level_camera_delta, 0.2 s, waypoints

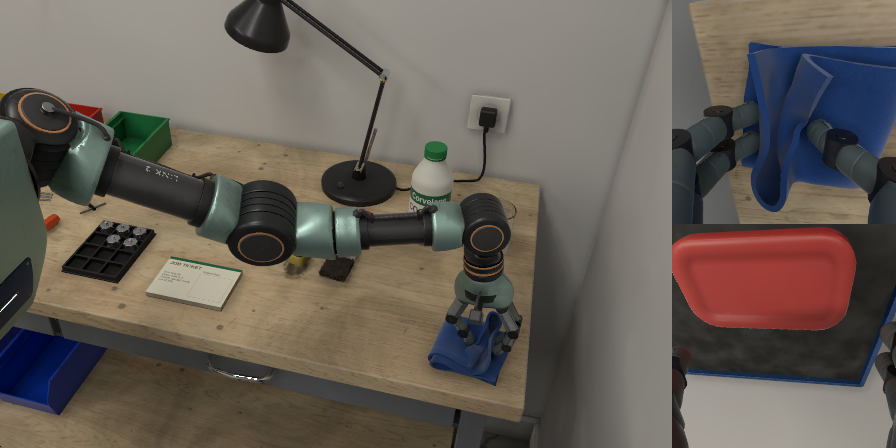R 56 674 142, 29 93 -23, 29 15 95, 126, tips 0 -75 146, 12 74 147, -12 74 147. L 252 834 785, 14 99 -3, -92 14 37, 31, tips 0 25 145, 12 -24 147, -12 -23 147. Camera 877, 1 61 80, 100 -1 0

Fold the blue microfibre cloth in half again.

R500500500t500500500 L521498490503500492501t500500501i500500500m500500500
